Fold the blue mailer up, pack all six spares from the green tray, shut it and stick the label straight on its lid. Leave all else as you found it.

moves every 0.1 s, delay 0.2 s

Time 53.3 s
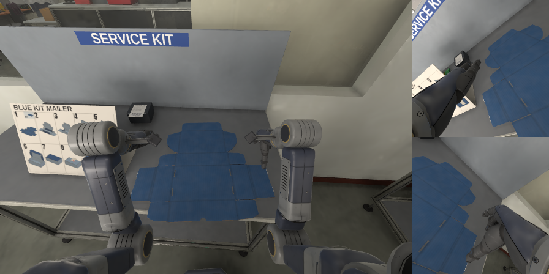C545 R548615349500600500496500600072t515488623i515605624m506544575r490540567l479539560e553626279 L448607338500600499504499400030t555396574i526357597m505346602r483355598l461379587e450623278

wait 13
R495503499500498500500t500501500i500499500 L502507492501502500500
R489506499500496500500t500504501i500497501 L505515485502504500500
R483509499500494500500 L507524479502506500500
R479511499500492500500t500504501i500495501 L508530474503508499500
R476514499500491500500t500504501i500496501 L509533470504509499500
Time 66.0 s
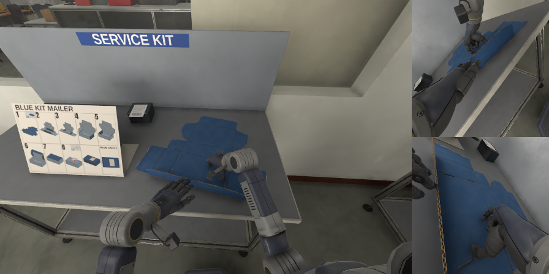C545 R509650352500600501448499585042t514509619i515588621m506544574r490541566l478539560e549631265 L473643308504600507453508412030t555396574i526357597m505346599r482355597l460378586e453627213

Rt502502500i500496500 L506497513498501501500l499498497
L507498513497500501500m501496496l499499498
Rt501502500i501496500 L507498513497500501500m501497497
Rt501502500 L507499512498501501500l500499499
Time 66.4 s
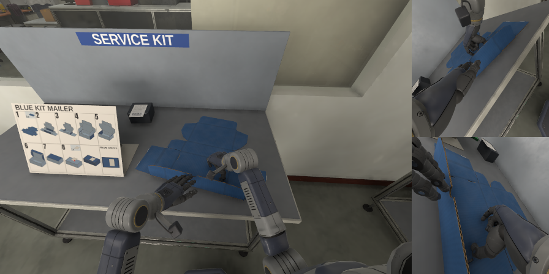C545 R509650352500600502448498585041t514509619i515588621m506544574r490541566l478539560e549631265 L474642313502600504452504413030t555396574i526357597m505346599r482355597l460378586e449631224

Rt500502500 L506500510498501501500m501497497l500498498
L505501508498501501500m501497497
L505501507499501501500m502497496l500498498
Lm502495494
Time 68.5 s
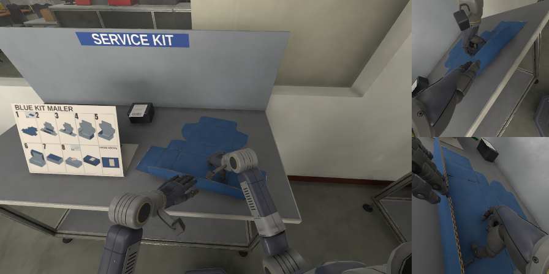C545 R509650352500600501448499585041t514509619i515587621m506544574r490541566l478539560e549631265 L475640311500600500451500413030t555396574i526357597m505346601r483356599l460376585e447632227

L498499494r499499498
Lm500499499r499499498
L499500500m500498497r499499498
Ri501496501 Lm500497497r500499499
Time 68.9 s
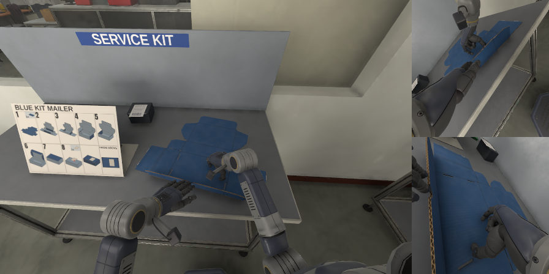C545 R509650352499600502448498586041t514509619i515587621m506544574r490541566l478539560e549631265 L473640306499600500451499413028t555396574i526357597m504349605r483356599l460376585e449630222

Lm500498497
Lm500498498
hold
Rt498501500 Lm499499499
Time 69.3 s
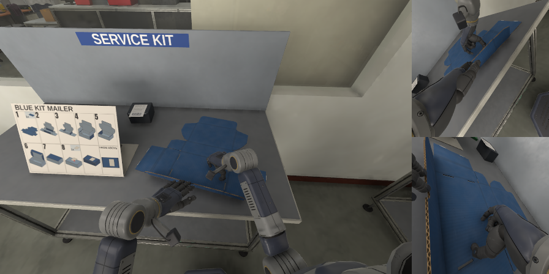C545 R509650352499600502448498586041t514509619i515587621m506544574r490541566l478539560e549631265 L473640305499600499451499413030t555396574i526357597m505347602r483355597l460376585e449630222

Ri501497500 Lm500501501
Lm500501501
hold
L500501501
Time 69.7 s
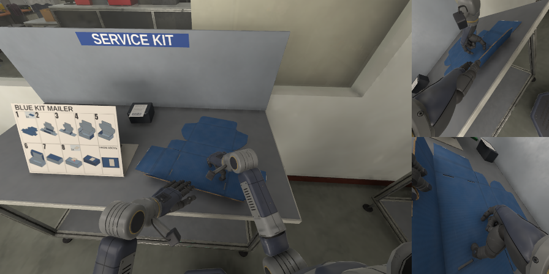C545 R509650352499600502448498586041t514509619i515587621m506544574r490541566l478539560e549631265 L473640306499600499451499413030t555396574i526357597m504346601r483355597l460376585e449630222

L500501502
hold
hold
hold
L497500501499500500500
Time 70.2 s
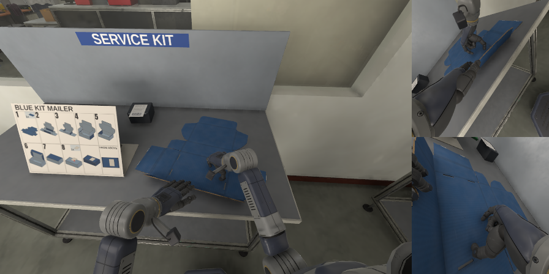C545 R509650352499600501448499586041t514509619i515587621m506544574r490541566l478539560e549631265 L473640306499600499451499413030t555396574i526357597m504346602r483355597l460376585e449630222

L493499503498500500500
L489497504497499501500
L486497505497499502500
L485499505497500502500
L486501504496500502500
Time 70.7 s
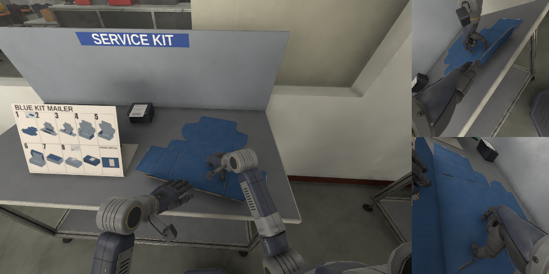C545 R509650352500600501448499586041t514509619i515587621m506544574r490541566l478539560e549631265 L470639307499600497452497412030t555396574i526357597m504346602r483355597l460376585e448631225

L486505502496500502500
L486509501495500502500
L488512500495500503500i500501501
Ri501497501 L489515501495499503500i497501502
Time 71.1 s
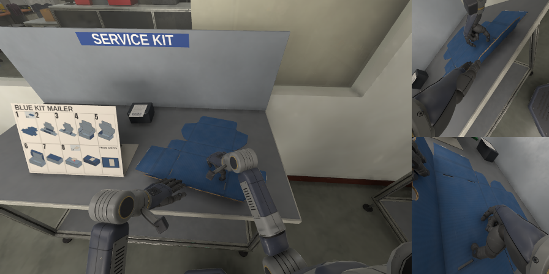C545 R509650352500600501448499586041t514509619i515587621m506544574r490541566l478539560e549631265 L464640308496600492452491413030t555396574i527356596m504346602r483355597l460376585e448632231

R501513498 L492516501495499503500i498501502
L495515499495500503500
L497512498496500502500i499502503
R501512498 L498509499
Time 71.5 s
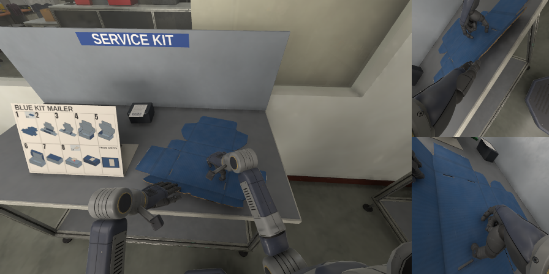C545 R509650352499600502448498586041t514509619i515587621m506544574r490541566l478539560e549631265 L459645308492599485453484413031t555396574i527355595m505346601r483355597l460376585e448633231

L499506500498500501500i500501501m499502502
Lm499502503
Li500500499m499503503
Lm499503504
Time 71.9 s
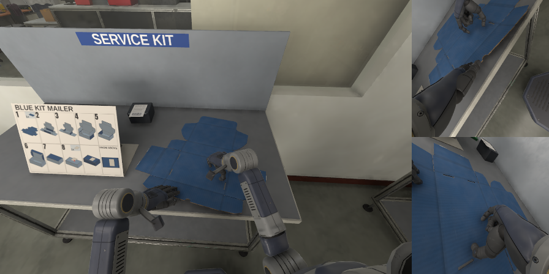C545 R509650352499600502448498585041t514509619i515587621m506544574r490541566l478539560e549631265 L458649307491598482453480414030t555396574i526357597m505345600r483355597l460376585e448632230

L500501501m498503503
hold
L500502501m498503503
L499503501m498503504
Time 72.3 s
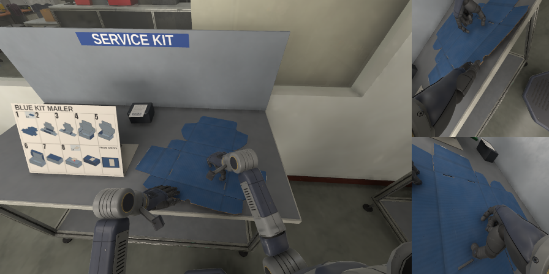C545 R509650352499600502448498585041t514509619i515587621m506544574r490541566l478539560e549631265 L458649307491598482452480414030t555396574i526357597m505346601r483355597l460376585e448632230

Ri501497500 L499503500
Rt499500500 L500503501m498504504
Lm498503503
L500502501m498503503
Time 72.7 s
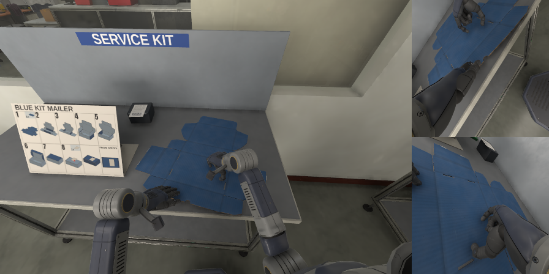C545 R509650352499600502448498585041t514510619i515587621m506544574r490541566l478539560e549631265 L458649307491598482452480414030t555396574i526357597m505346601r483355597l460376585e448632230

L499503500
hold
Lm498503504
hold
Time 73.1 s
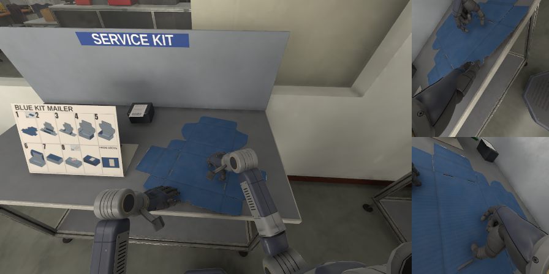C545 R509651352499600501448498585041t514509619i515587621m506544574r490541566l478539560e549631265 L458650307491598482452480415030t555396574i526357597m505346601r483355597l460376585e449632229

R501512498t499501501
L500501501m497502502
Ri501498502 L500502501
R501508498t499497505i501502506
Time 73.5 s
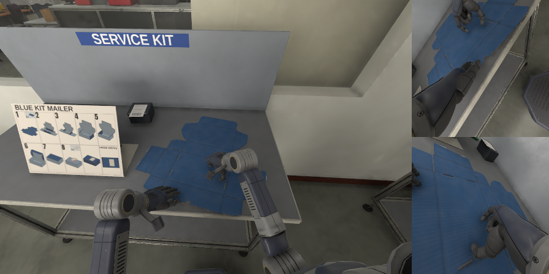C545 R509650352499600501448499585041t514509619i515587621m506544574r490541566l478539560e549631265 L458650307491598482452480415030t555396574i526357597m505346602r483355597l460376585e449632229

R502500498t498496505 L500503501m498503503
R504491498498500500500t500494504i501510503
R504482500498501501500t501489502i501512500 L499503500
R506475500497503503500t503489501i500509499
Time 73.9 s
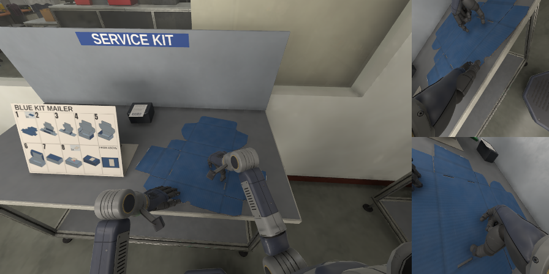C545 R510649351499600501448499585045t513506624i516589627m506544574r490541566l478539560e549631265 L458650307491598482452480414030t555396574i526357597m504347602r483355597l460376585e449632229

R508476498496504506500t501486498i499510497
R510479497495506508500t501491498 Lm497503503
R512482498495507509500 L500503499
R513486498494508510500i500503499
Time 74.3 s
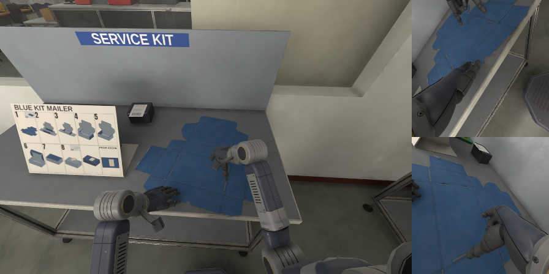C545 R513639350493600496452500588066t515492624i516602625m506544574r490541566l478539560e549630268 L458651307491598483452481414030t555396574i526357597m505347602r483355597l460376585e449632228

R514489497493509511500 Lm497503503
R510492497494507509500 L499503500m497503504
R504497498 L499504500498499501500
hold
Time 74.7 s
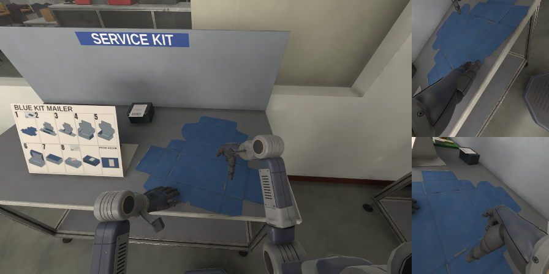C545 R518633349476597489464502593071t515488623i515605624m506544574r490541566l478539560e550629270 L458651306491598483452481414030t555396574i526357597m505347601r483355597l460376585e449632227

R500500500500500500500
hold
R501498499499502502500 L500501500
R502496497498504504500 L500497500498499501500
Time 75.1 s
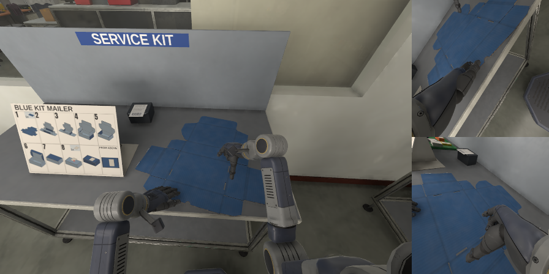C545 R518633349474596488465502594072t515488623i515605624m506544574r490541566l478539560e550629270 L458651307491598484452481414030t555396574i526357597m505346602r483355597l460376585e449632227

R505493496496506507500 L501492500498498501500m496503503
R507491494495508510500 L501488501499498501500
R507489493494510511500 L501485501500498500500
R507488492493510512500 L502484501m500500499
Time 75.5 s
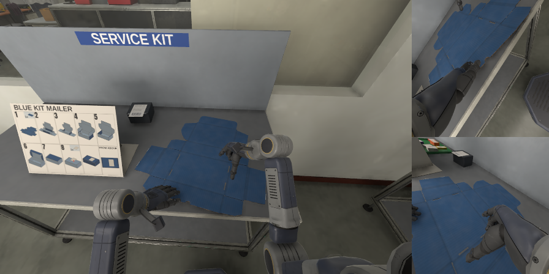C545 R519630347465593486471504596072t515488623i515605624m506544574r490541566l478539560e550629269 L458649307491598483454480414029t555396574i526357597m502349604r483355597l460376585e449632228

R507489492493511513500 L504486503501499500500m503498498
R507490492493511513500 L507489506502498500500m503497497
R507489492493511513500 L509492508502498499500
R508488492493511513500 L509493509501498499500
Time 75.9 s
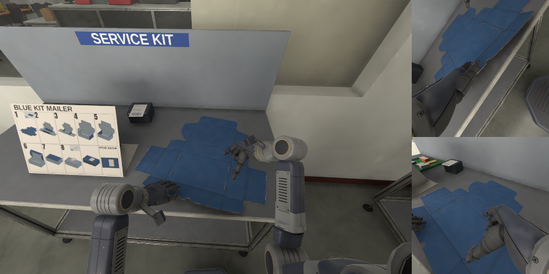C545 R522625344446583485486510599072t515488623i515605624m506544574r490541566l478539560e550630268 L459642308491598484456482412029t555396574i526357597m503348603r483355597l460376585e446633233

R508489492493510513500 L509492508501498499500
R507489492493510513500 L508491506502498499500
R507489492493511513500 L508491506
R507489492493511513500 L508492508502499500500
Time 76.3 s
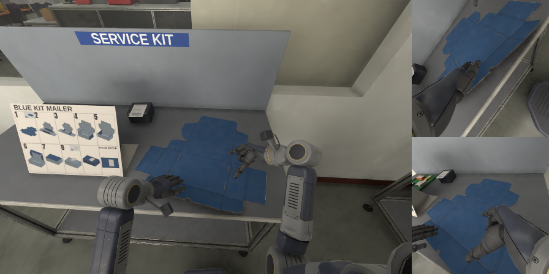C545 R524620341428569487500519598072t515488623i515605624m506544574r490541566l478539560e550631265 L463639312493599486458484411030t555396574i526357597m504347602r483355597l460376585e444633239

R507489492493511513500 L509493509502498499500
R507490491493510513500 L509494509502498499500
R508491491493510513500 L509495510502498499500
R509491492492510514500 L510495510
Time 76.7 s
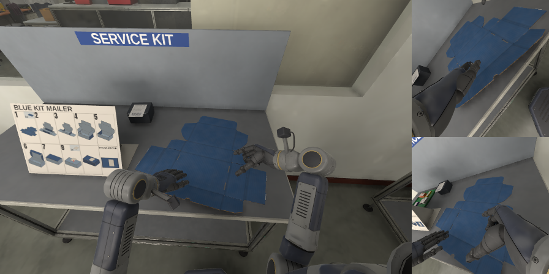C545 R527614338415552494512530595072t515488623i515605624m506544574r490541566l478539560e550632261 L467636316494599488460487409030t555396574i526357597m504347602r483355597l460376585e442633245

R510493494492508514500 L510496510502498500500
R511496496493507514500 L511497510502498499500
R513499497492506515500 L511498511502498499500
R515501497492505515500 L512498511502498499500
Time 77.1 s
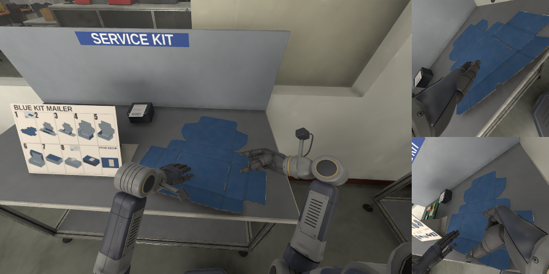C545 R531610336405532502517544588072t515488623i515605624m506544574r490541566l478539560e550632257 L472634321495599490463489408030t555396574i526357597m504347602r483355597l460376585e441633251

R516504499492504516500 L512499511
R517506500492503516500 L512499512502498500500
R518507500492502516500 L511499513
R518507500493502516500 L511498513501498499500
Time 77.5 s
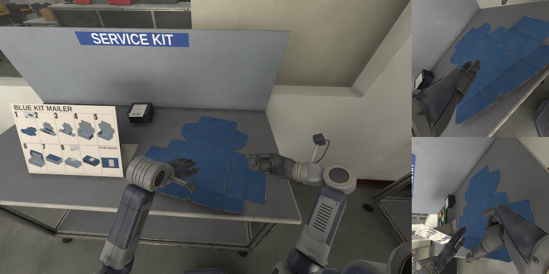C545 R537610336401509507511558581072t515488623i515605624m506544574r490541566l478539560e549633255 L477633327496600492465491407030t555396574i526357597m504347602r483355597l460376585e440632257

R517507500493502516500 L512498512502498499500
R517507500492502516500 L512498511502498499500
R517506500492502516500 L511498511
R517506499492503516500 L511499511502499499500
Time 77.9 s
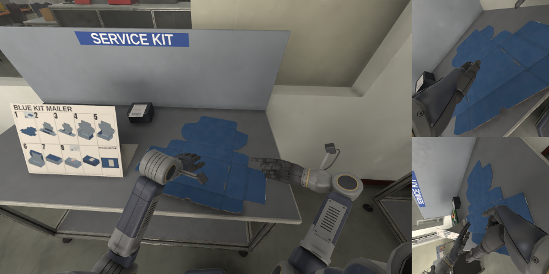C545 R545613336402485510497568573072t515488623i515605624m506544574r490541566l478539560e550633255 L483633333497600494468494405030t555396574i526357597m504347602r483355597l460376585e441630262

R517506500492503516500 L512500512502498499500
R517507500492502517500 L512500512
R516506500493502516500 L511500512501499500500
R514505499493502514500 L509500511502499500500
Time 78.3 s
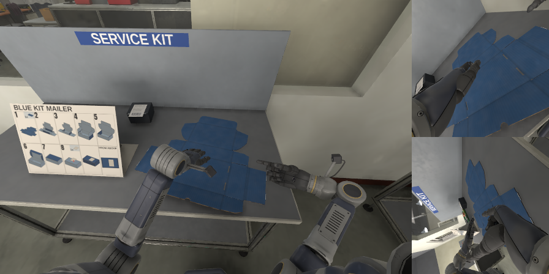C545 R553615337409462517482574565072t515488623i515605624m506544574r490541566l478539560e550633257 L488633338498600496470495405030t555396574i526357597m504347602r483355597l460376585e442629268

R511504499494502511500 L507500508
R508503499496501509500 L505500506
R505502499498501506500 L503500503500499500500
R501500499499500502500
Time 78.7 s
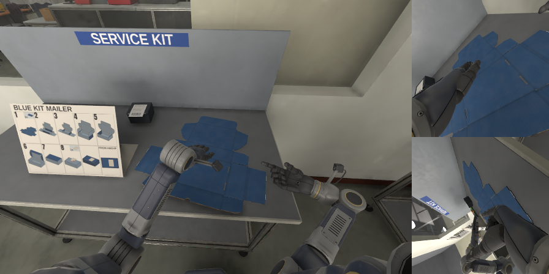C545 R560617337419447524468575558072t515488623i515605624m506544574r490541566l478539560e551632257 L492633343498600497471497404030t555396574i526357597m504347602r483355597l460376585e443627272

hold
R499499499
hold
hold
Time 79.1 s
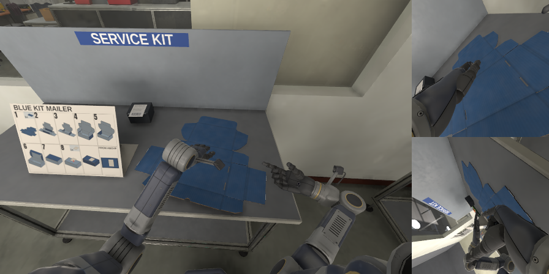C545 R561617337421444525466574557072t515488623i515605624m506544574r490541566l478539560e551632258 L493633344498600497472497404030t555396574i526357597m504347602r483355597l460376585e443626273

hold
R498500499 L499499498
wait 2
L499499499
Lt505502502i500502503m500501501
L499499499t520521513i498510512m500508507r500503503
Lt520550531i497519518m500518515r502512511l502503504
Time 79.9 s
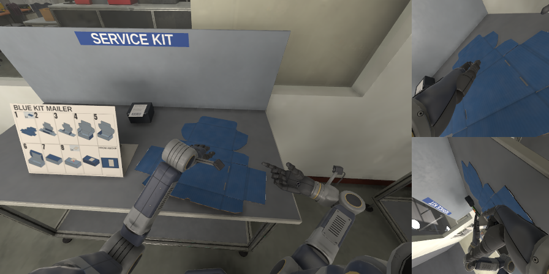C545 R560617337421444525466575557072t515488623i515605624m506544574r490541566l478539560e551632258 L492633344498600497472497404030t555396574i526357597m504347602r483355597l460376585e443626273

Lt496577544i496528521m500528517r503525519l506509510
Lt453589537i497526516m500536515r504530519l509516515
Lt443569519i498517509m500527509r503522512l508512511
Lt461537503i499509504m500516503r502514506
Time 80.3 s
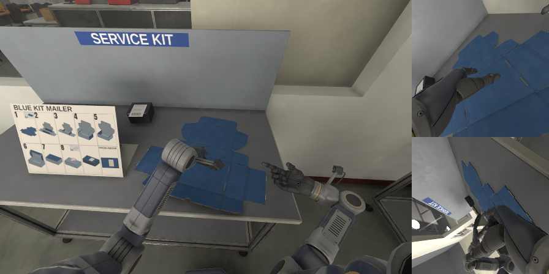C545 R560617337421444525466575557072t515488623i515605624m506544574r490541566l478539560e551632258 L492633344498600497472497404066t570457614i523381618m504371620r485374613l464382592e443626273

Lt486516497l503505503
Lt492506498m500502500
Rt507504501i500503499m500500502 Lr500501500l501500500
Rt535525501i503515493m499501517r500499507l500500501
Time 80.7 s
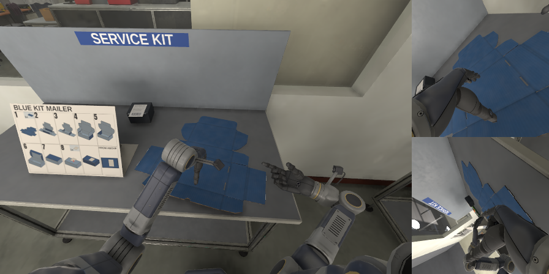C545 R560617337421444525466575557072t515488623i515605624m506544574r490541566l478539560e551632258 L492633344498600497472497404096t521510624i521394624m504394625r488392622l472397603e443626273

Rt557555488i507524487m498533547r498512538l499501517
Rt550580468i509529480m498587540r494557553l491526541
Rt512587454i508526478m499604506r493600523l482570532
Rt485563463i505515486m500575479r495589492l483577508
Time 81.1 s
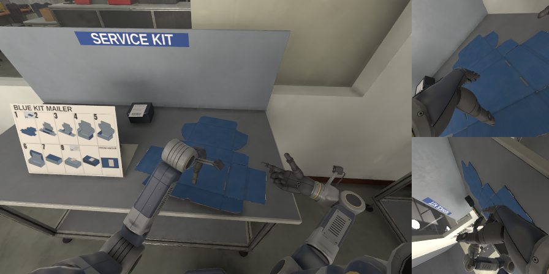C545 R560617337421444525466575557051t564524619i520623616m505558612r489543593l478539571e551632258 L492633344498600497472497404096t516512623i521394624m504394625r488393622l472398603e443626273

Rl487552487
Rt487510495i501503496m500508493l498520486
Rt492504499i501503496r499504495l500507493 Lt500499500i500501500m500501500r500501500l500501500
Rl501503496 L499502499501500499500t500495501i500505501m500505500r500505500l500502501
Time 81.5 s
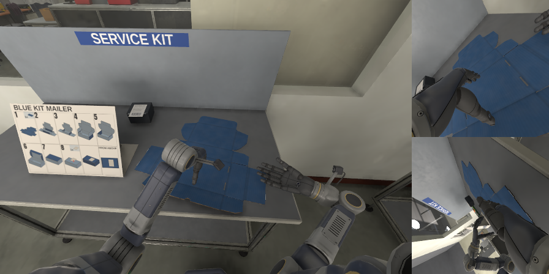C545 R560617337421444525466575557031t561601576i526641600m504652603r483642601l459618591e551632258 L492633344498600497472497404096t515512623i521394624m504394625r488393622l472398603e443626273

L499506499t500495501i500505501m500506500r500506500
Rt499501499l500499500 L499512498501500499500t499491501i500512501m500512500r500512500l499505503
Rl500499501 L499517498501501499500t499492500i500507500m500512500r500512500l500506503
Ri500503496l500503496 L499518499501501499500t500487500i500512500m500512500r500512500l500511503
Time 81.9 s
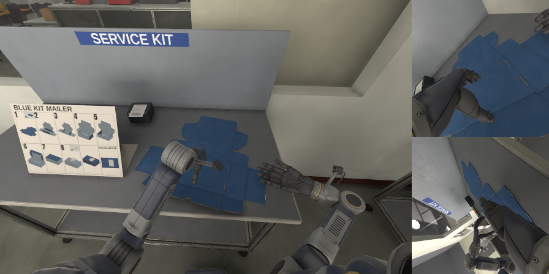C545 R560617337421444525466575557029t555603575i527641600m504654602r482645597l460621588e551632258 L492635344499600498472498404093t516507624i521399625m504399625r488399622l473402605e443627272

L500518499501500499500t500488500i500510500m500505500r500505500l500507502
L500517499t500494500i500505500m500505500r500505500l500504501
L499515499501500500500m500501500r500504500
Rl499502497 L498512499t500491500i500504500m500504500
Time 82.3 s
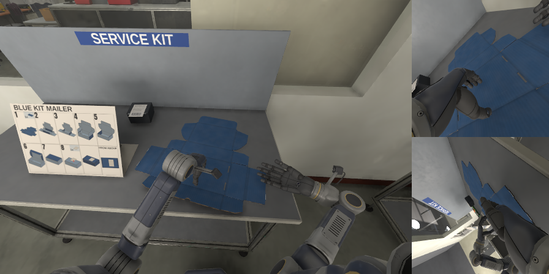C545 R560617337421444525466575557029t555604574i527641600m504654602r482645597l461621588e551632258 L492643343500600499471499404065t515493624i521414626m504412625r488411622l473415610e442629266

L499509499t500499500i500501500m500501500
L499505499t500491500i500505500m500503500
Lt500503500i500499500m500501500
hold
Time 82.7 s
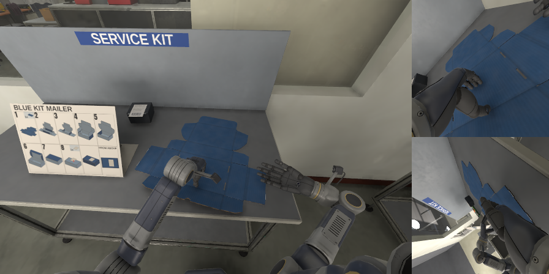C545 R560617337421444525466575557029t555604574i526641600m504654602r482645597l461621588e551632258 L492648343500600500471500404058t515488624i521416625m504415625r488415622l473416611e442630262

Li500498500
hold
L500501499
L500503499
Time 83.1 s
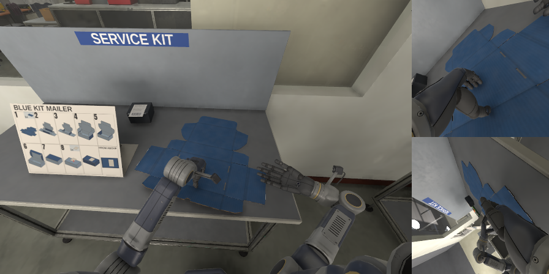C545 R560617337421444525466575557029t555604574i526641600m504654602r482645597l461620588e551632258 L492648343500600500471500404060t515490624i521415625m504416625r488415622l473416611e442631262

L500505499
L499506499
L499507499
hold
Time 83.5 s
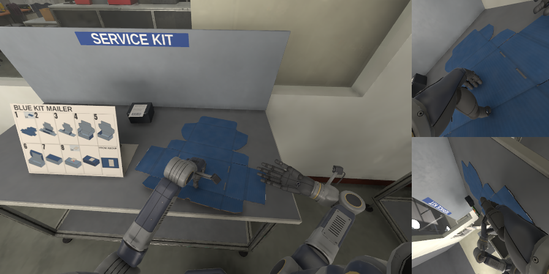C545 R560617337421444525466574557029t555604574i526641600m504654602r482645597l461620588e551632258 L492649344500600500471500404061t515491624i521415625m504416625r488415622l473416611e442631262

hold
L499506498
Lt501498500
hold
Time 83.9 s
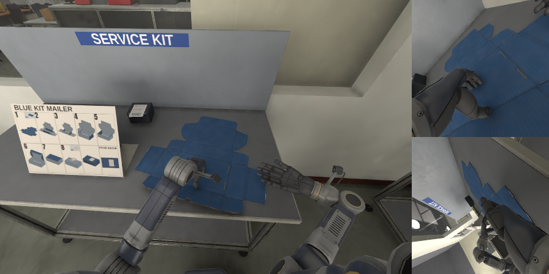C545 R560617337421444525466575557029t555604574i526641600m504654602r482645597l461620588e551632258 L492649344500600499471499404061t515492624i521415625m504416625r488415622l473416611e442631262

hold
L499506497
L499505495500501500500t501498501
L498505491500502500500t501498501
L497505487500502500500
L496505484500503500500
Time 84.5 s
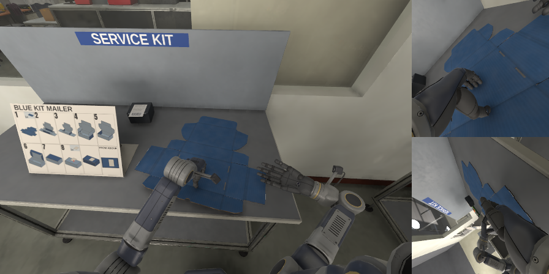C545 R560617337421444525466575557029t555604574i526641600m504654602r482645597l461620588e551632258 L492649343500600499470499405058t515489624i521415625m504415625r488415622l473416611e442631262

L496505482500504500500t501508501
L496505481500504500500t500513501
L496505481500503501500t500515501
L496504482500503501500t500512500
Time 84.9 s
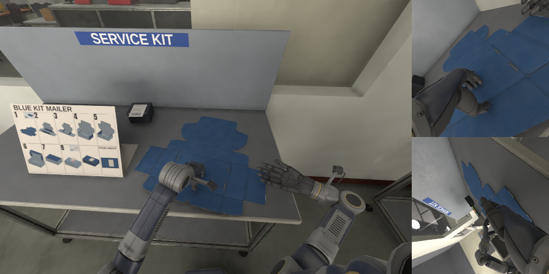C545 R560617337421444525466574557029t555604574i526641600m504654602r482645597l461620588e551632258 L491649337500600499466499406052t516482625i521415625m504415625r488415622l473416611e442632256

L496505483500504500500
L496505483499504500500t500507499
L496505483499503500500t500497500i500503500m500502500
L496505484500503500500t500485499i500508500m500505500
